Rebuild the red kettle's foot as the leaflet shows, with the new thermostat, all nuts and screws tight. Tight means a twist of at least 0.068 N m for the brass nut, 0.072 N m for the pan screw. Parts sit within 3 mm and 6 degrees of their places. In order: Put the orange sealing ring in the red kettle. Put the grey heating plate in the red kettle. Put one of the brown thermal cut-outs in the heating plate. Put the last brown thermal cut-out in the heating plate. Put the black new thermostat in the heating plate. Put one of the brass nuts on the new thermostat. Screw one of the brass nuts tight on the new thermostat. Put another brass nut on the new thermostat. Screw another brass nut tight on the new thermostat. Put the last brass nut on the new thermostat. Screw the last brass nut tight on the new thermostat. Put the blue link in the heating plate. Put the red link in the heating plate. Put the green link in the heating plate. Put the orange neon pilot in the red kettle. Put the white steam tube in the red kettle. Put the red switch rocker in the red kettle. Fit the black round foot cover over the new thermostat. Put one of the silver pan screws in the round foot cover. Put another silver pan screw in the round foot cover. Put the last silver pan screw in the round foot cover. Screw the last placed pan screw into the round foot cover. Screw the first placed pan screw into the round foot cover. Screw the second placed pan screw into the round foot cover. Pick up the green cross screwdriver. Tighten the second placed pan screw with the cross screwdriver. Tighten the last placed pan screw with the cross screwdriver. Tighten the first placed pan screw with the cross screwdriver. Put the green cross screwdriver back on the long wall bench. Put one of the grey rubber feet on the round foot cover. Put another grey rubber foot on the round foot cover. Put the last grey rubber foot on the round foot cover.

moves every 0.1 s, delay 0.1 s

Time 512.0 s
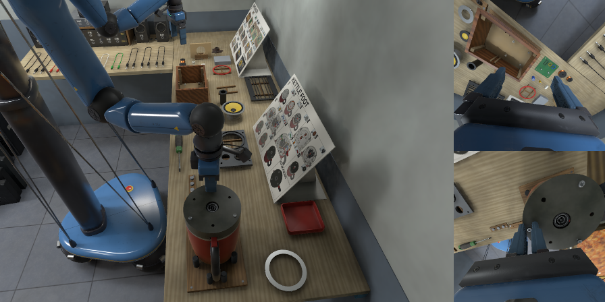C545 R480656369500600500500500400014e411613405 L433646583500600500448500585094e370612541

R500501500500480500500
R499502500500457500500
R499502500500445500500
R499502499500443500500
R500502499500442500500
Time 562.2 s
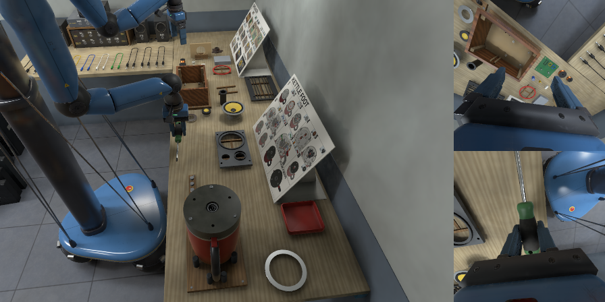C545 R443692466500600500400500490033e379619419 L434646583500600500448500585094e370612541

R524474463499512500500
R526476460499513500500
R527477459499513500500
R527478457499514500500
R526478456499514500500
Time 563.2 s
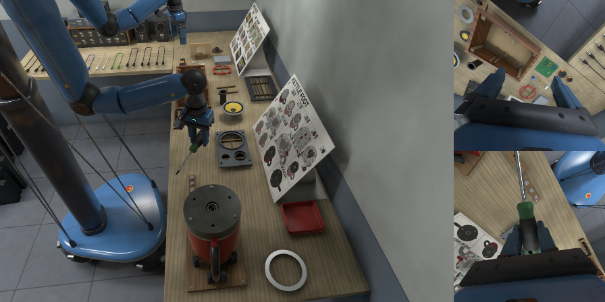C545 R469665422500600501407500537033e390619420 L433646583500600500448500585094e370612541

R523478455499514501500
R522477454499514501500
R521477454499513500500
R521478454500513500500
R521483453500514500500
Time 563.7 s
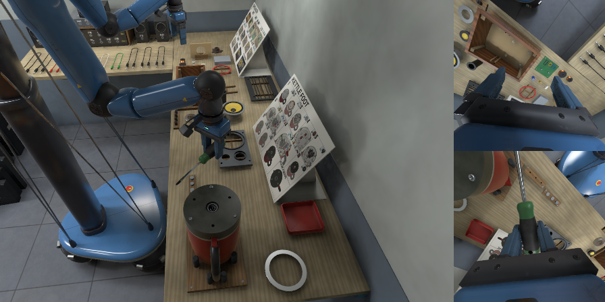C545 R482653397500600500420500560033e407615414 L434646583500600500448500585094e370612541

R521488452499515500500
R520493451499515500500
R519497451499515500500
R517499452499515499500
R515499454499516499500
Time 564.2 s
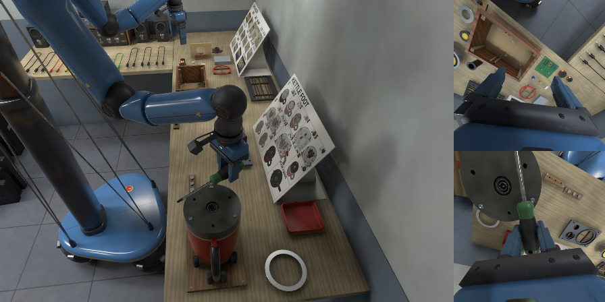C545 R493647371499600500440499580033e423607402 L434646583500600500448500585094e370612541

R515498455500516500500
R514498456500515500500
R513499457499515499500
R512499461499515499500
R508499476499509500500
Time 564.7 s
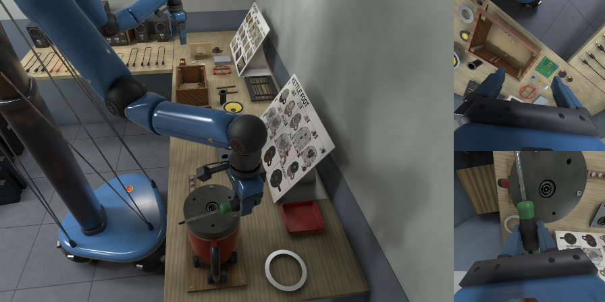C545 R501647345500600501466499594033e434595387 L434646583500600500448500585094e370612541

hold
R500499501
R499499502500500500500
hold
B497507500
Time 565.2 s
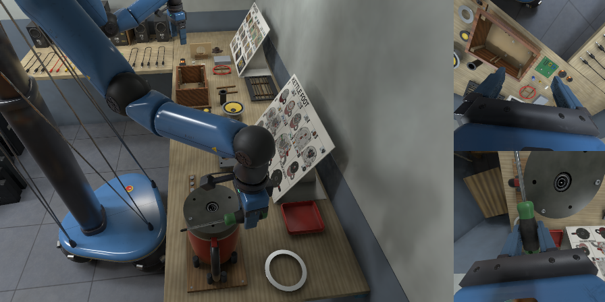C545 R503647339500600500474500596033e436590383 L434646583500600500448500585094e370612541

B492518499
B486529498
B483535498
B483537498
B485532498
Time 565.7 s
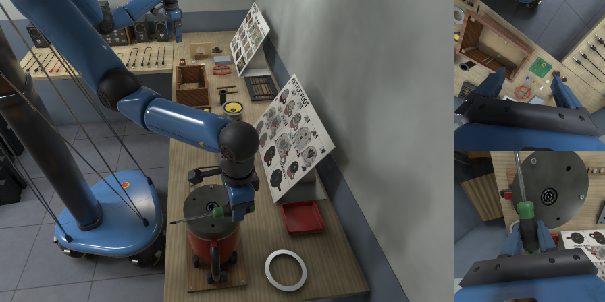C545 R494648346499600500474499597033e427590391 L426646590499600500448499586094e362612549

B489523499
B495511499
hold
hold
hold
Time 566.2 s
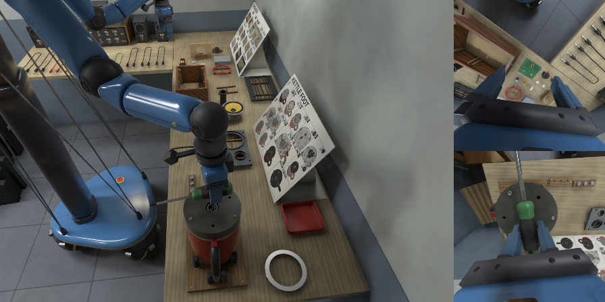C545 R484646355500600500475500597033e418591399 L416646599500600500449501586094e354612557

hold
hold
hold
hold
hold
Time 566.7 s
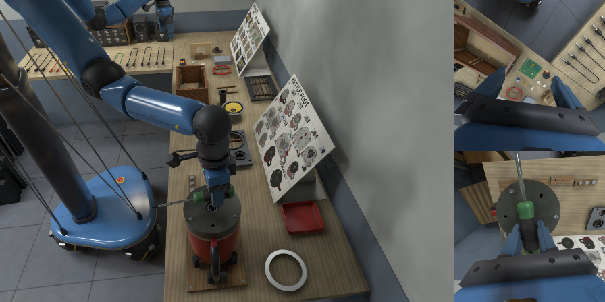C545 R484646354500600500475500597033e418590399 L417646599500600500449500586094e354612556

hold
R502490502503499492500
R501476507506498483500
R499470510508498479500
R498469510508498479500
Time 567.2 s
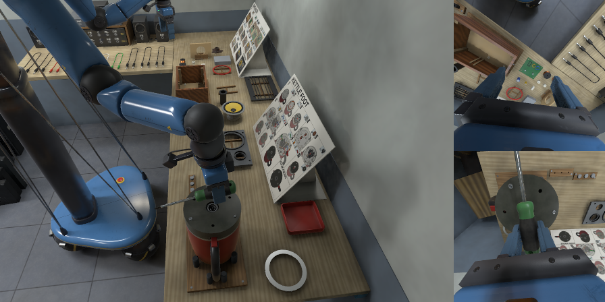C545 R486643355512599504473499596033e414595399 L418646598500600500449500586094e354612556

R500471508508497480500
R502472507508497480500
R503473507508498480500
R502472507508498480500
R500470508508497480500
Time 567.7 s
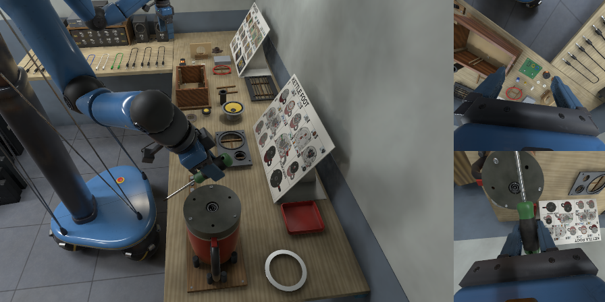C545 R486626360549585519468497595033e402603400 L417646599500600500449500586094e354612557

R499469508508497479500
R499468508508498479500
R499469508508498480500
R499469507508497480500
R499470507508497480500
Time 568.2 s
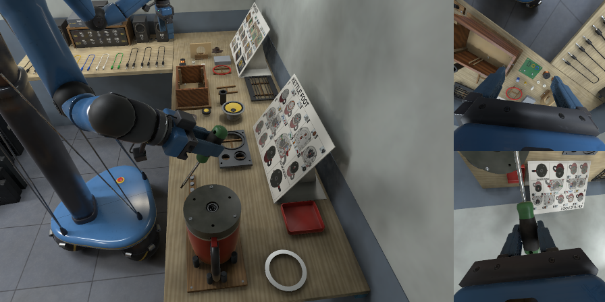C545 R486609364576556533463497593033e393607401 L417646599500600500449500586094e354612557

R499469507508498479500
R498468507508498479500
R497468507507498480500
R497471507507498481500
R498482504505499488500
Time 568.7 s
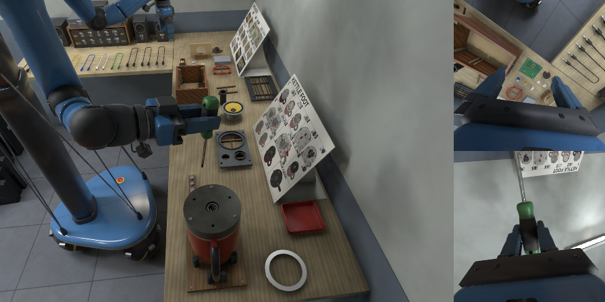C545 R485592368589518542457499590033e388610403 L417646599500600500449500586094e354612556

hold
hold
hold
hold
hold
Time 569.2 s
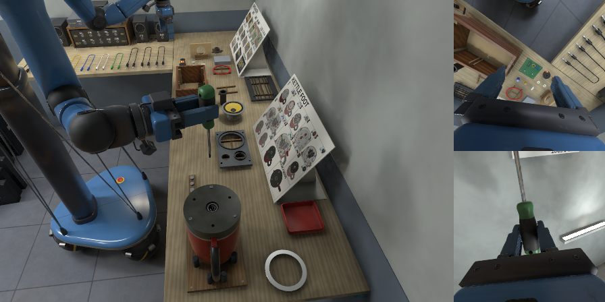C545 R484588369590507543456500590033e387610404 L417646599500600500449500586094e354612556

R499499501
hold
hold
R500500501
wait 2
R499503500e500504499 L500504500e500504500
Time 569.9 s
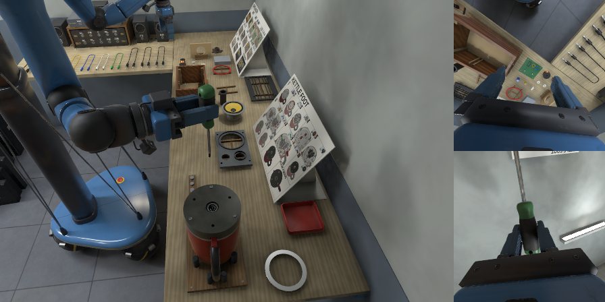C545 R484588370590507543456500590033e387610405 L417646599500600500449500586094e354612556

R499511500e500511499 L500511500e500512500
R500519500e500518500 L499519500e500518500
R500523500e500520500 L500524500e499521499
R500524500e500521500 L500525500e499521499
R500523500e500520500 L500522500e499521500
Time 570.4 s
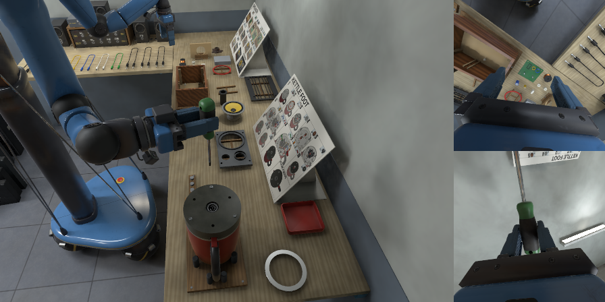C545 R484597370590507544456500590033e386617405 L417656599500600500449500586094e353619556

R500519500e500520500 L500519501e500520500
R499518500e500520499 L500518501e500520500
R499519500e500520499 L500519500e500520500
R500519500e500520499 L500520500e500520500
R500517500e501519499 L500517500e500520500
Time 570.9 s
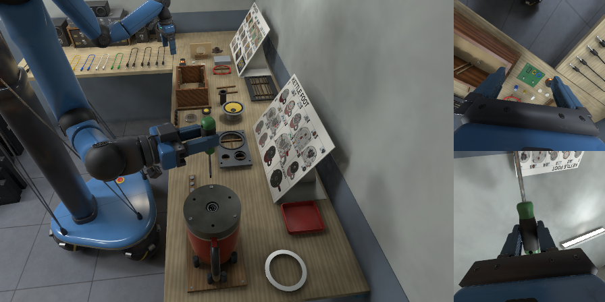C545 R484609370590507543456500590033e386629405 L417667599500600500449500586094e353630556

R500511500e502517498 L500511500e501518501
hold
L499500500
hold
hold
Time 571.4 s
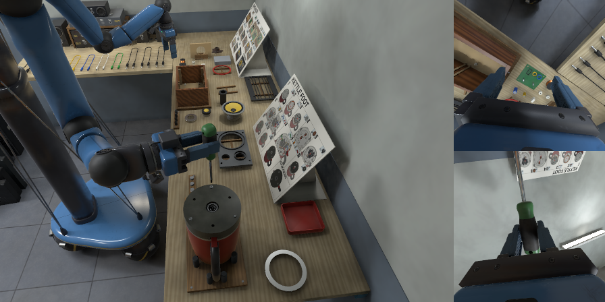C545 R484612370590507543456500590033e387635404 L417671599500600500449500586094e354637557

hold
R499503501499499500500
R499505502498499499500
R499505503498500499500
R499505503498500500500
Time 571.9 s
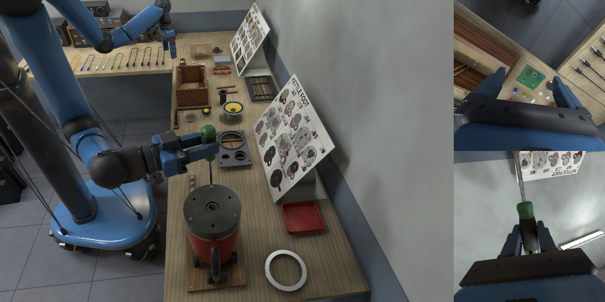C545 R484614370589507544456502590033e386636405 L417671599500600500449500586094e354637557

R499503502
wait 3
R500500500
hold
R499501500
hold
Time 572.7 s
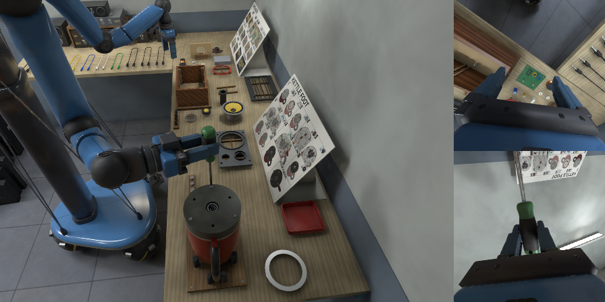C545 R484615371589508544456503590033e386636406 L417671599500600500449500586094e354637556

hold
R500500500
R500501500
R500501500
hold
R500501500
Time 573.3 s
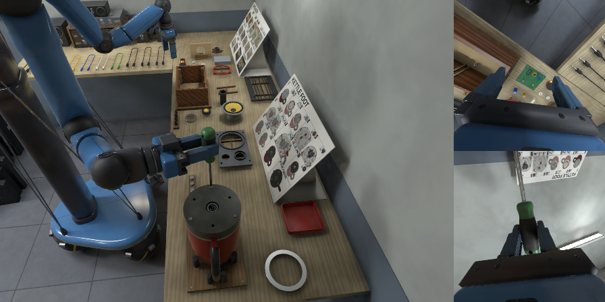C545 R484616371589508544456503590033e386636406 L417671599500600500449500586094e354637556

hold
hold
hold
R500500500500505500500
R500501499500513500500
R500500499500518500500
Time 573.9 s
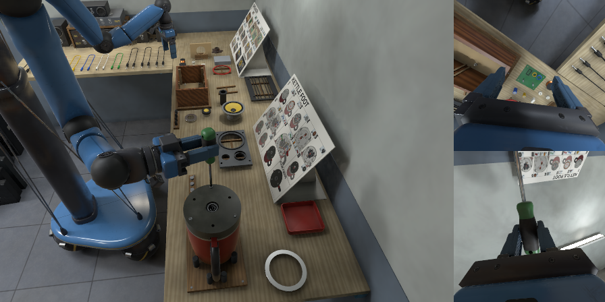C545 R484616371591508541458503591033e385637407 L417671599500600500449500586094e354637556

R500501499500519500500
R501501498501519500500
R501501497501519500500
R500501498501514500500
R500501499501507500500
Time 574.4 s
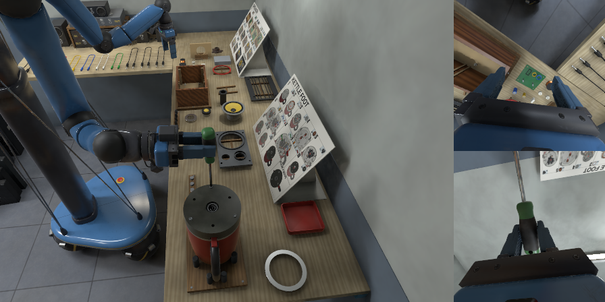C545 R484616370599508507493504600033e377642421 L417671599500600500449500586094e354637557

hold
R500501500
hold
R500501500500504500500
R500502499500512500500
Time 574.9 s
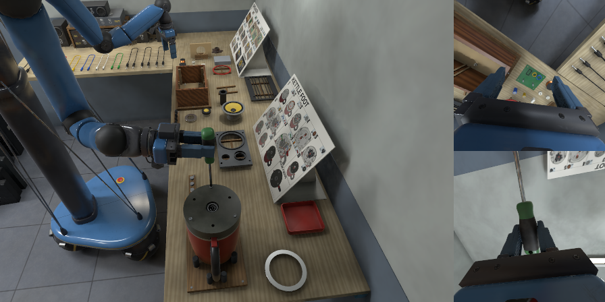C545 R484616369600508501499504600033e375643423 L417671599500600500449500586094e354637556

R500502498500518500500
R500501498501519501500
R500501498501519501500
R500502497501519500500
R500501498500515499500
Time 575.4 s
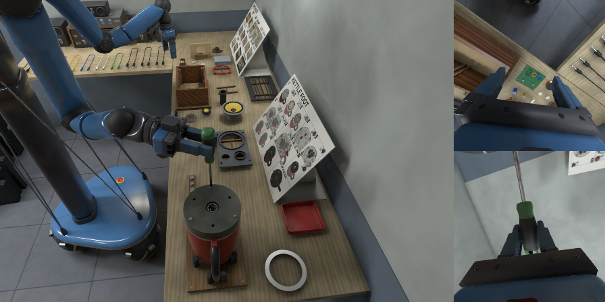C545 R484616369595509470529504595033e370644431 L417671599500600500449500586094e354637557

hold
hold
R500501499501500500500
hold
hold
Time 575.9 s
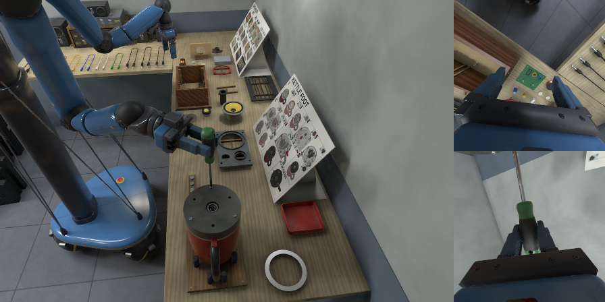C545 R484616368590508458542504591033e369644432 L417671599500600500449500586094e354637556

R501501500500504500500
R500502499500512501500
R500501499501518501500
R499501498501519500500
R499501498500519499500
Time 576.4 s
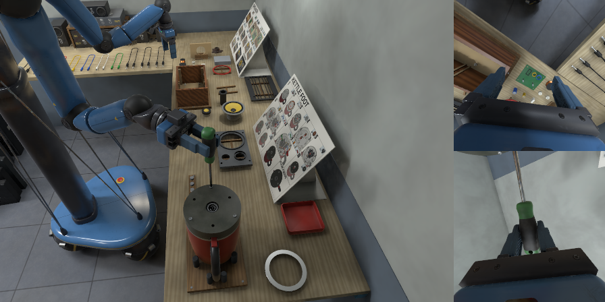C545 R484616368582508444556504583033e370644433 L417671599500600500449500586094e354637557

R499501498500519500500
R499501498501515500500
R499501498501508499500
hold
R500500500
